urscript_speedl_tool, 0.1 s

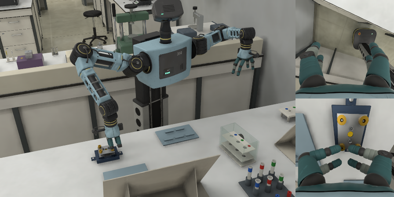R -197 933 1229, 3 100 1, -30 0 95, 13, tips 19 -15 109, 19 15 109, -19 14 109, -19 -15 109. L 535 777 1733, 0 100 0, -81 0 -59, 112, tips 19 66 131, 19 -66 131, -19 -66 131, -19 66 131. Base. Camera 988, -2 48 88, 100 4 0

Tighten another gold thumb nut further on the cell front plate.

speedl(in_tool([-0.002, -0.005, 0.023, -0.01, -0.03, -0.10]), a=5) # right
rq_move(225) # right
set_thumb([0.000, 0.000, 0.000]) # right
set_index([0.000, 0.000, 0.000]) # right
set_middle([0.000, 0.000, 0.000]) # right
set_ring([0.000, 0.000, 0.000]) # right
speedl(in_tool([0.000, 0.000, 0.000, 0.00, 0.00, 0.00]), a=5) # left
rq_move(0) # left
set_thumb([0.000, 0.000, 0.000]) # left
set_index([0.000, 0.000, 0.000]) # left
set_middle([0.000, 0.000, 0.000]) # left
set_ring([0.000, 0.000, 0.000]) # left
set_base([0.000, 0.000, 0.00])
